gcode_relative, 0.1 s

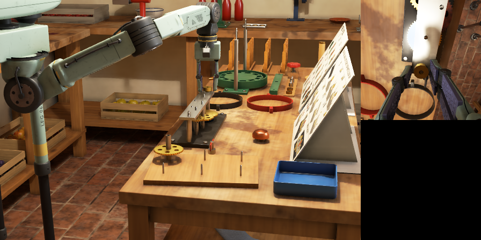R 493 555 117, 0 0 -100, -89 -46 0, 37. Base. Camera 1512 -1152 603, -53 80 -29, 84 55 -1

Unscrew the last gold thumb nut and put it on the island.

G91 G1 X0.0 Y0.0 Z0.0 A0.0 B0.0 C-0.2 S36.6
